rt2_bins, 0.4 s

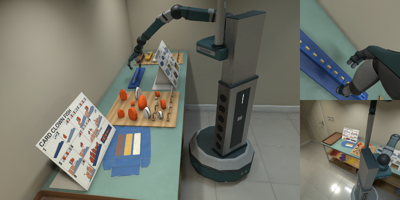R 558 493 921, -3 -20 -98, 58 79 -18, 62, tips 15 9 125, 24 86 125, 6 85 125. Base. Camera -1047 1152 1637, 77 -36 -52, -48 -87 -9

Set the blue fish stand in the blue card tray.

0 128 128 123 128 128 128 92 128 128 128 128 128 128 128 128 128 128 128 128
